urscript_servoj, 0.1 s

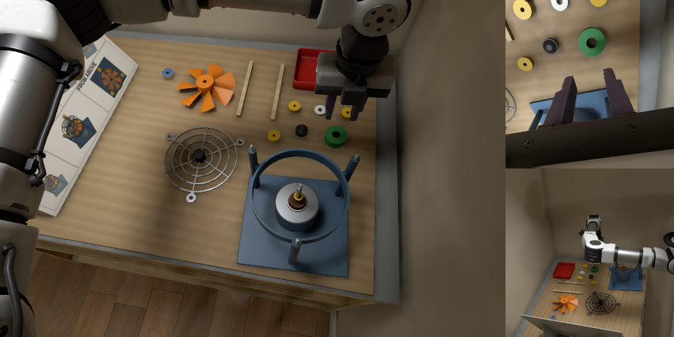R joints -3 97 96 96 84 83 -86, 619 -380 132, 1 -1 -100, -11 -99 1, 34. Torso joints 670. Base. Camera 274 -255 605, 44 7 -90, 2 -100 -6
servoj([-0.0445, 1.7001, 1.6754, 1.6741, 1.4596, 1.4486, -1.5095])
rq_move(176)
set_torso([0.670])
set_base([0.000, 0.000, 0.0000])

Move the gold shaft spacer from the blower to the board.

servoj([-0.1109, 1.7787, 1.5903, 1.8301, 1.3772, 1.4983, -1.6034])
rq_move(178)
set_base([0.000, 0.000, 0.0001])
